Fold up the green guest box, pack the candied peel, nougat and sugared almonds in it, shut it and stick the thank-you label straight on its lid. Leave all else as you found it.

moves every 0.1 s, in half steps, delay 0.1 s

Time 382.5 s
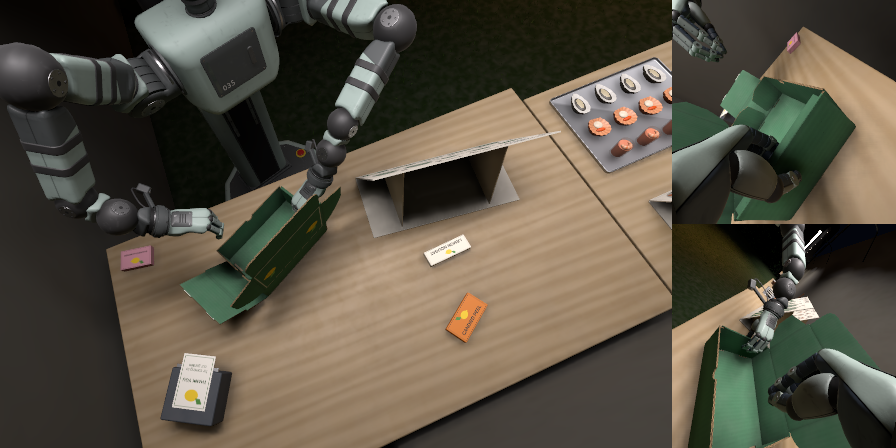C569 R422688326523597504596477515000t512536604i518542605m503540604r490542602e385593348 L467721349500600495572503569005t513467603i518449604m503450604r489451601e523641418

R547522550502470496500 Lt500494498
R547524550500472497500
R546524551500472497500
R546524551502470496500 Li500503499r501500500
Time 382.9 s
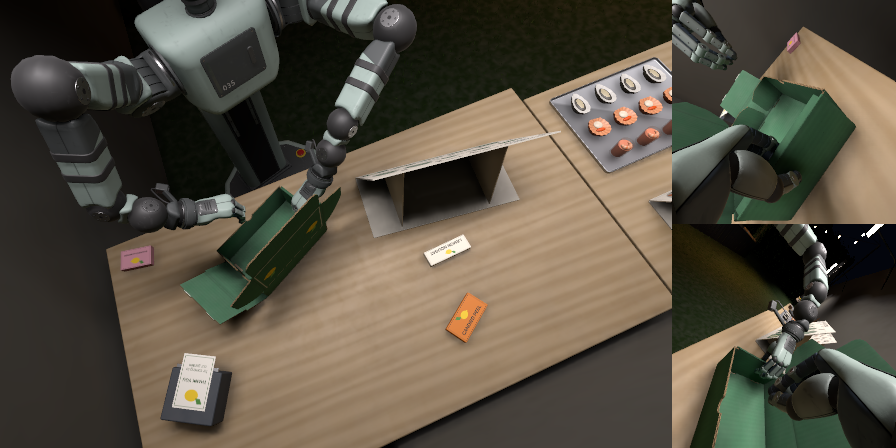C569 R431693336524597510590474535000t512536604i518542605m503540604r490542602e392596345 L467721349500600495573503569005t513467603i518449604m503451605r489451601e523641418

R547522550502470496500
R548522547502472496500
R546522548502472496500e554528495
R546524548502472496500
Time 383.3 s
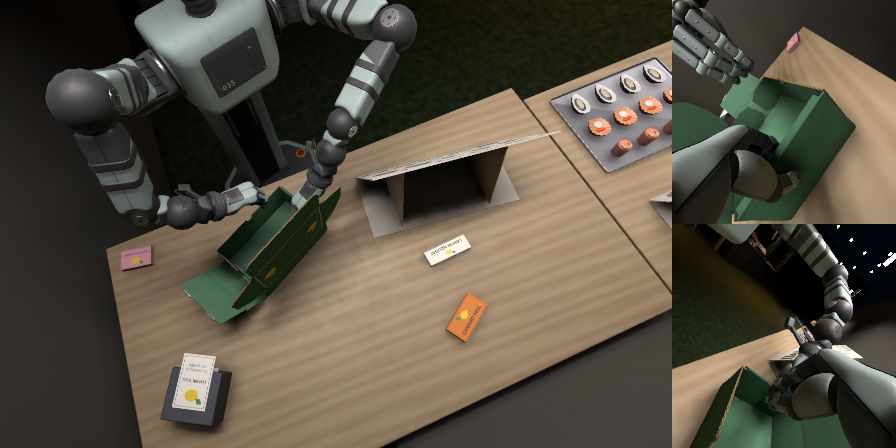C569 R440698345523596516581472552000t512536604i518542605m503540604r490542602e402601343 L467721349500600495572503569005t513467603i518449604m503450605r490451601e523641418

R546528545500476497500
R538532537502486499500
R526532528
R511520514
